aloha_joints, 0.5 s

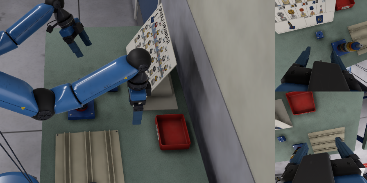R joints -12 40 75 0 -115 12, 631 -96 1132, 0 0 -100, 0 -100 0, 94. L joints 30 -1 117 27 -96 -50, 473 325 1058, 47 -25 -85, -47 -88 0, 71. Torso joints 845. Base. Camera 451 -1014 2175, 14 69 -71, 99 -13 6
[0.517, -0.021, 2.034, 0.464, -1.678, -0.875, 0.76, -0.214, 0.694, 1.317, 0.000, -2.010, 0.215, 1.00, 0.845, 0.000, 0.000, 0.000]

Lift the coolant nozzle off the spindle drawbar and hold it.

[0.657, -0.095, 1.980, 0.814, -1.661, -1.219, 0.72, -0.214, 0.694, 1.318, 0.000, -2.010, 0.215, 1.00, 0.845, 0.000, 0.000, 0.000]
